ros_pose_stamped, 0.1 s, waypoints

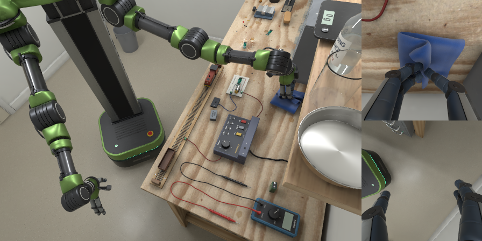R 686 -133 718, 0 0 -100, 97 -26 0, 126, tips 0 -75 146, 12 74 147, -12 74 147. L 635 799 909, 28 18 -94, -57 82 -1, 0, tips 0 13 146, 12 -5 147, -12 -3 148. Camera 1125 213 1741, -55 10 -83, 33 94 -11
right_pose: {position: {x: 0.6861, y: -0.1333, z: 0.7175}, orientation: {x: -0.793, y: -0.609, z: 0.001, w: 0.002}}
right_gripper: {position: 0.1261}
right_thumb: {thumb_x: 0.0000, thumb_y: -0.0748, thumb_z: 0.1456}
right_index: {index_x: 0.0115, index_y: 0.0736, index_z: 0.1467}
right_middle: {middle_x: -0.0115, middle_y: 0.0736, middle_z: 0.1467}
left_pose: {position: {x: 0.6348, y: 0.7989, z: 0.9091}, orientation: {x: -0.293, y: 0.941, z: 0.046, w: 0.165}}
left_gripper: {position: 0.0003}
left_thumb: {thumb_x: 0.0000, thumb_y: 0.0133, thumb_z: 0.1459}
left_index: {index_x: 0.0115, index_y: -0.0053, index_z: 0.1470}
left_middle: {middle_x: -0.0115, middle_y: -0.0029, middle_z: 0.1479}

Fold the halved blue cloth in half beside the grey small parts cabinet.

right_pose: {position: {x: 0.6863, y: -0.1333, z: 0.7173}, orientation: {x: -0.790, y: -0.612, z: 0.003, w: -0.001}}
left_pose: {position: {x: 0.6306, y: 0.8040, z: 0.9253}, orientation: {x: -0.293, y: 0.941, z: 0.046, w: 0.165}}
left_gripper: {position: 0.0000}
left_thumb: {thumb_x: 0.0000, thumb_y: 0.0045, thumb_z: 0.1427}
left_index: {index_x: 0.0115, index_y: 0.0005, index_z: 0.1446}
left_middle: {middle_x: -0.0115, middle_y: 0.0049, middle_z: 0.1446}
